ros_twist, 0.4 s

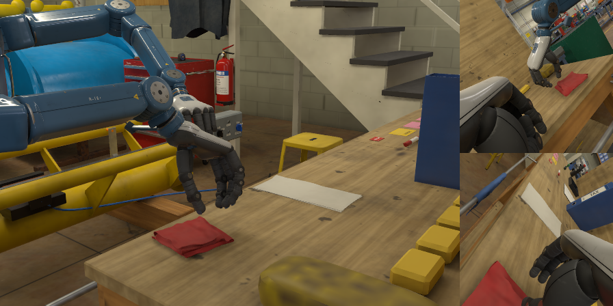R 746 -362 933, 15 -30 -94, 84 54 -5, 38, tips 21 37 177, 30 96 178, 6 97 178, -18 97 173, -39 99 155. L 717 -47 963, 14 -39 -91, -33 85 -41, 0, tips 30 -63 114, 30 -74 177, 9 -62 106, -14 -57 94, -31 -55 85. Camera 681 -1382 1345, 10 96 -28, 99 -11 -1

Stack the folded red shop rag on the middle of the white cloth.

right_twist: {linear: {x: -0.006, y: -0.003, z: -0.097}, angular: {x: 0.00, y: 0.00, z: 0.00}}
right_gripper: {position: 0.038}
right_thumb: {thumb_x: 0.000, thumb_y: 0.000, thumb_z: 0.000}
right_index: {index_x: 0.000, index_y: 0.000, index_z: 0.000}
right_middle: {middle_x: 0.000, middle_y: 0.000, middle_z: 0.000}
right_ring: {ring_x: 0.000, ring_y: 0.000, ring_z: 0.000}
right_little: {little_x: 0.000, little_y: 0.000, little_z: 0.000}
left_twist: {linear: {x: 0.000, y: 0.000, z: 0.000}, angular: {x: 0.00, y: 0.00, z: 0.00}}
left_gripper: {position: 0.000}
left_thumb: {thumb_x: 0.000, thumb_y: 0.000, thumb_z: 0.000}
left_index: {index_x: 0.000, index_y: 0.000, index_z: 0.000}
left_middle: {middle_x: 0.000, middle_y: 0.000, middle_z: 0.000}
left_ring: {ring_x: 0.000, ring_y: 0.000, ring_z: 0.000}
left_little: {little_x: 0.000, little_y: 0.000, little_z: 0.000}
